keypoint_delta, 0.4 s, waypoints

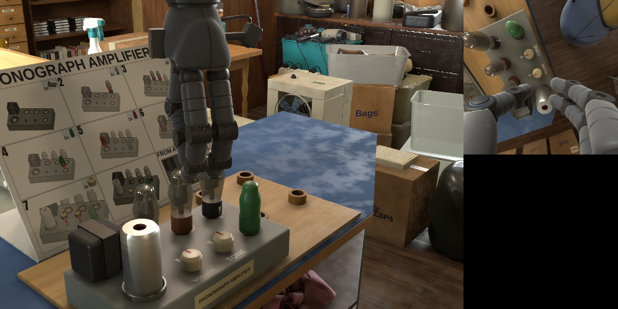R -44 244 604, -1 100 -5, 39 -4 -92, 29, tips 0 -27 177, 15 25 178, -15 25 178. Camera 458, 0 37 93, 100 0 0

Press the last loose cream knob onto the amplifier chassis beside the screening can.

R534448469502499504498503512t500500500i500500500m500500500
